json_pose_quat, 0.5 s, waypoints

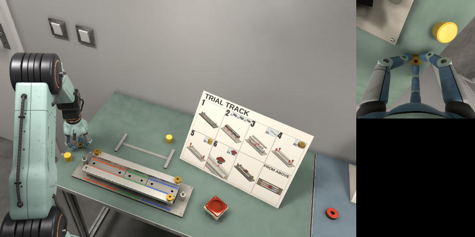R 438 223 15, 0 0 -100, 0 100 0, 19, tips 0 -17 146, 15 9 147, -16 9 146. Base. Camera -194 -376 1011, 67 20 -71, 34 -94 6
{"arm": {"position": [0.438, 0.223, 0.015], "rotation": [0.001, 0.000, -1.000, -0.001], "gripper": 0.019, "thumb": [0.000, -0.017, 0.146], "index": [0.015, 0.009, 0.147], "middle": [-0.016, 0.009, 0.146]}, "base": [0.000, 0.000, 0.000]}

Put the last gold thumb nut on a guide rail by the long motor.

{"arm": {"position": [0.430, 0.217, 0.095], "rotation": [0.000, 0.104, -0.995, 0.000], "gripper": 0.004, "thumb": [0.000, -0.009, 0.143], "index": [0.005, 0.002, 0.142], "middle": [-0.008, 0.004, 0.142]}}
